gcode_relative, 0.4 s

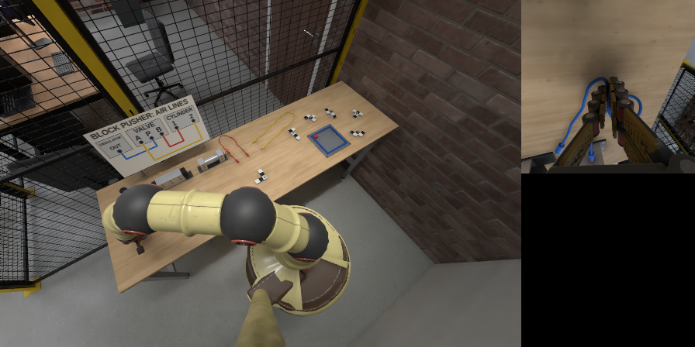R 514 559 47, 28 26 -92, -4 96 26, 4. Base. Camera 31 163 1034, 39 -28 -88, -57 -82 1

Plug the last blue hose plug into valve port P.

G91 G1 X-52.0 Y-13.1 Z-2.9 A-1.2 B-0.6 C3.6 S0.3
